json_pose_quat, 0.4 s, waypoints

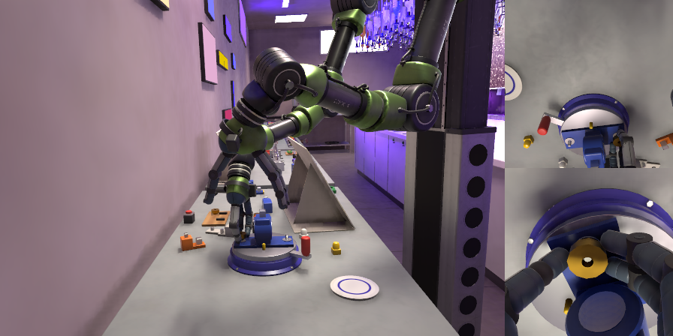R 565 75 72, 0 1 -100, -48 -88 -1, 24, tips 0 -23 145, 12 18 146, -12 19 146. L 600 320 233, 0 0 -100, 86 -50 0, 126, tips 0 75 145, 12 -74 147, -12 -74 147. Base. Camera 743 989 415, -23 -96 -18, -97 24 -4
{"right": {"position": [0.565, 0.075, 0.072], "rotation": [0.006, -0.969, 0.248, 0.004], "gripper": 0.024, "thumb": [0.000, -0.023, 0.145], "index": [0.012, 0.018, 0.146], "middle": [-0.012, 0.019, 0.146]}, "left": {"position": [0.600, 0.320, 0.233], "rotation": [0.000, -0.867, -0.498, 0.001], "gripper": 0.126, "thumb": [0.000, 0.075, 0.145], "index": [0.012, -0.074, 0.147], "middle": [-0.012, -0.074, 0.147]}, "base": [0.000, 0.000, 0.000]}

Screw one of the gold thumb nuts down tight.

{"right": {"gripper": 0.031, "thumb": [0.000, -0.025, 0.145], "index": [0.012, 0.024, 0.146], "middle": [-0.012, 0.023, 0.146]}, "left": {"rotation": [0.001, -0.867, -0.498, 0.001]}}
